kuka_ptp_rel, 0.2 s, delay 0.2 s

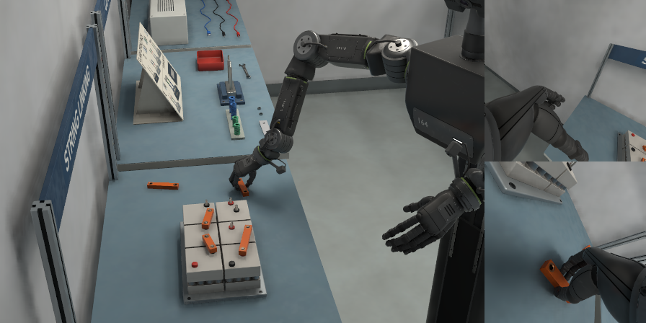R joints 68 79 -125 96 -2 -39 101, 386 -531 15, -3 -31 -95, 96 -26 6, 17, tips 13 24 105, 20 54 105, 5 54 106, -8 34 55, -17 33 50. L joints 61 84 -52 127 67 -47 97, 507 251 396, 31 -71 -64, -89 -44 6, 81, tips 13 10 103, 18 -89 104, 3 -89 105, -11 -90 102, -24 -88 86. Torso joints 873. Base. Camera 1248 937 1112, -44 -74 -51, -86 52 -2

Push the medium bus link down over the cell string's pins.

R: PTP_REL {A1 0.63, A2 0.83, A3 0.13, A4 0.88, A5 0.63, A6 -0.11, A7 -1.22}
R: GRIP(0.0)
R: SET_thumb({thumb_x 0.8, thumb_y 6.3, thumb_z -4.0})
R: SET_index({index_x -0.5, index_y -3.5, index_z -1.5})
R: SET_middle({middle_x -0.5, middle_y -3.2, middle_z -2.0})
R: SET_ring({ring_x 0.0, ring_y 0.0, ring_z -1.4})
R: SET_little({little_x 0.4, little_y 0.0, little_z -1.0})
L: PTP_REL {A1 -0.01, A2 0.07, A3 0.00, A4 0.04, A5 0.02, A6 0.05, A7 0.01}
